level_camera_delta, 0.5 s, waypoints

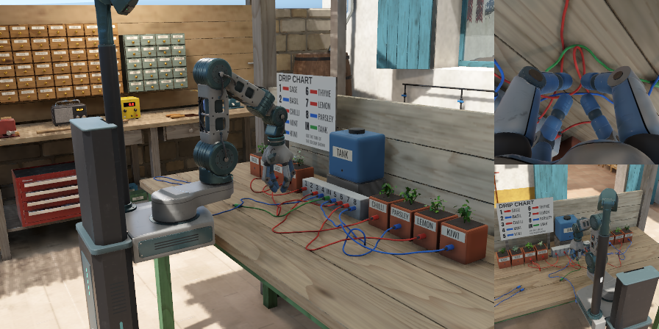R 99 522 1741, 5 100 3, -50 0 87, 23, tips 0 -21 157, 21 0 157, 0 21 157, -21 0 157. Base. Camera 1466, -1 24 97, 100 3 0

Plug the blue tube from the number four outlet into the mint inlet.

R440493494496423501501t500500500i500500500m500500500r500500500 B500500500
